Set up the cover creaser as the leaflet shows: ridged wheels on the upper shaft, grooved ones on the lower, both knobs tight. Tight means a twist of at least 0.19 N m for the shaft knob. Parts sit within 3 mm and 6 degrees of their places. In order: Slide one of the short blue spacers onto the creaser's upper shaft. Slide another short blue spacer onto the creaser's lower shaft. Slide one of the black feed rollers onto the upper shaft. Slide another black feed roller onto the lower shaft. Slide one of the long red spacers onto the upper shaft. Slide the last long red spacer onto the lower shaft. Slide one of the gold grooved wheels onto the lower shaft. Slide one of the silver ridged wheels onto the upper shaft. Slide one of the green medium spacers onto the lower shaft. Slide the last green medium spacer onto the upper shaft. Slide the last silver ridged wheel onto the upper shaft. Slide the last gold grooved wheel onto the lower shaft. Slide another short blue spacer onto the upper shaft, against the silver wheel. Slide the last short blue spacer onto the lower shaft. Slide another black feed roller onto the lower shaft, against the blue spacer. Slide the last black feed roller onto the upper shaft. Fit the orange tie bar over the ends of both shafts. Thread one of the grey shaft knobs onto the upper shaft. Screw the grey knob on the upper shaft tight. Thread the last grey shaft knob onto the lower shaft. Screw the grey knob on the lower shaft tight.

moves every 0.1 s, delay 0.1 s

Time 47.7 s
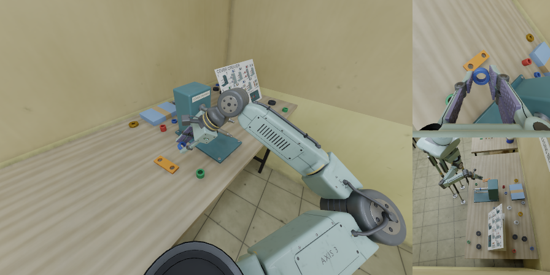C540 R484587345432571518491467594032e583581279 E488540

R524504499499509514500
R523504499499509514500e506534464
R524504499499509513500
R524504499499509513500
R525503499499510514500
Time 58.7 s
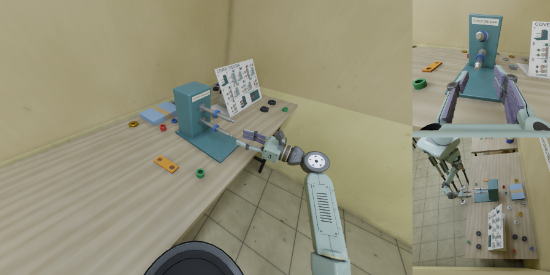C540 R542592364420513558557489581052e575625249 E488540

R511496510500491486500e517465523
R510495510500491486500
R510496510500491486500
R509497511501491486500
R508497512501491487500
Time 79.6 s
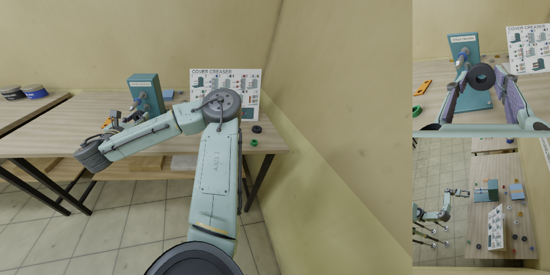C540 R425575377503508600600506496052e506545332 E488540

R475498502506495496500
R488499502
hold
R500500500500500500500
hold
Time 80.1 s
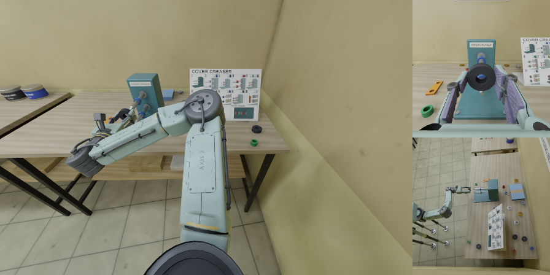C540 R416575378498500600600500502052e501545333 E488540

hold
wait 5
R500500502e501504502
R500500505501500500500e503509503
R500501507
R500501506e503508502
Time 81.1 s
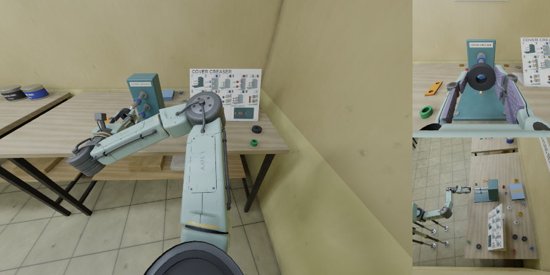C540 R416575380498500600600500502052e502547333 E488540

R500499506
R500500506e502506503
R499499506
R499500506
R500500506
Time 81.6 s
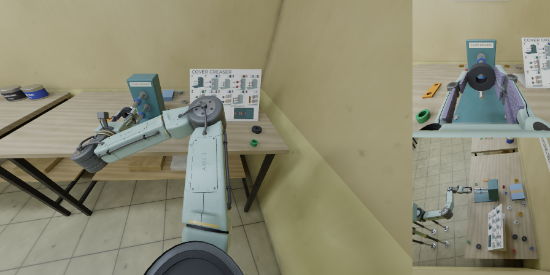C540 R415575383498500600600500502052e502550334 E488540

R500500506
R500500506
R500500506
R500500506
R500500506
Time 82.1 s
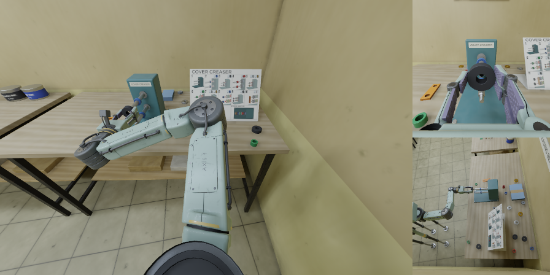C540 R415575386498500600600500502052e503550335 E488540

R500500506
R500500506
R500500506
R500500506
R500500506
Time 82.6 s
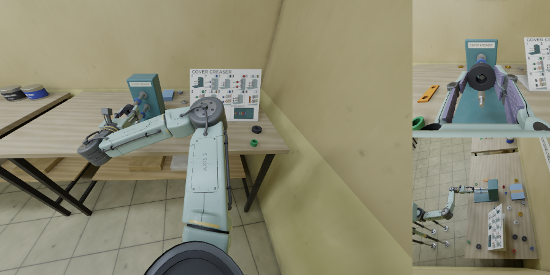C540 R415575389498500600600500502052e503551335 E488540

R500500506
R500500507
R500500507
R500500506
R500500505
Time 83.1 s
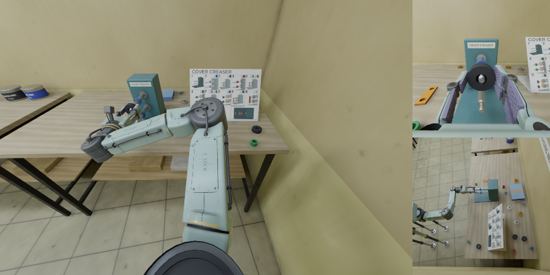C540 R415575393498500600600500502052e504551335 E488540

R500500506
R500500506
R500500506
R500500506
R500500506
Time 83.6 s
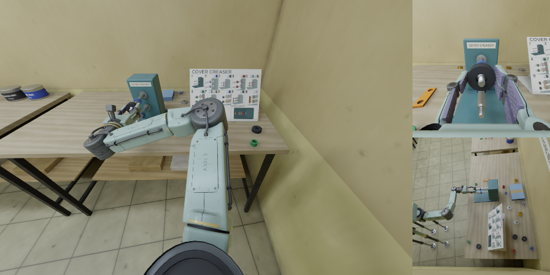C540 R415575396498500600600500502052e504552335 E488540

R499500506
R499500506
R500500505
R500501505
R500501506
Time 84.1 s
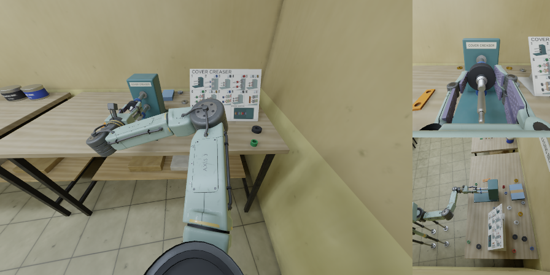C540 R415575399498499600600500502052e504552335 E488540

R500501507
R500500507
R500500507
R500500506
R500500506
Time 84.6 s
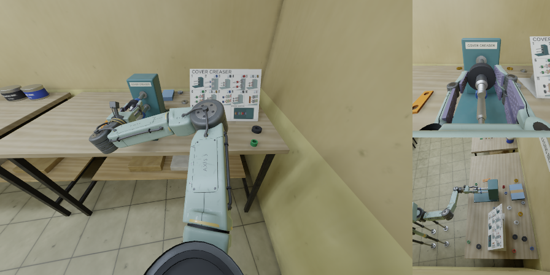C540 R415575402498500600600500502052e504553335 E488540

R500500506
R500500506
R500500506
R500500506
R500500506
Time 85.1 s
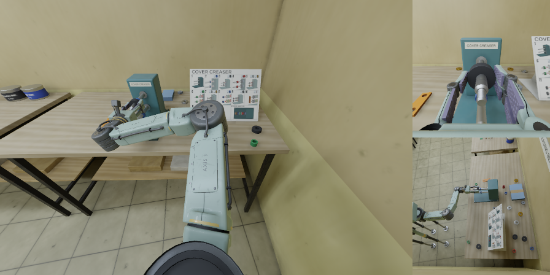C540 R415575405498500600600500502052e504554335 E488540

R500500506
R500500506
R500500506
R501500506
R501500506
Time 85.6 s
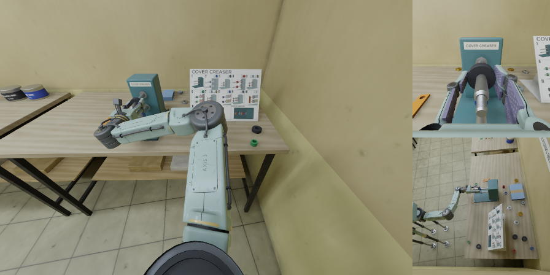C540 R415575408498500600600500502052e503554336 E488540

R501500506
R500500505
R500500503
hold
hold
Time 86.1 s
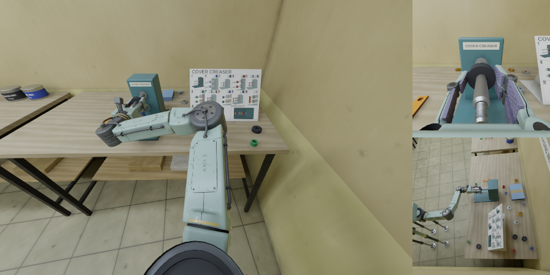C540 R415575410498500600600500502052e503555336 E488540

R500500501500500500522
hold
hold
hold
hold
hold
